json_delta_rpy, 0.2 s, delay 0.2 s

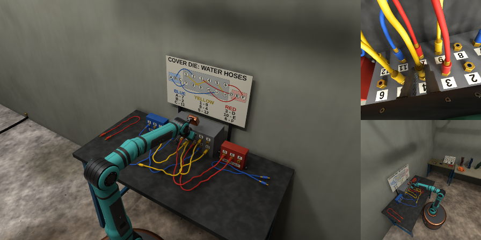R 629 -252 126, 53 -19 -82, 34 94 0, 17. Base. Camera -718 -495 1220, 80 19 -57, 22 -97 0

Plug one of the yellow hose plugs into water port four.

{"arm": {"position": {"x": 4.3, "y": -1.4, "z": 0.0}, "grip": 0.00}}
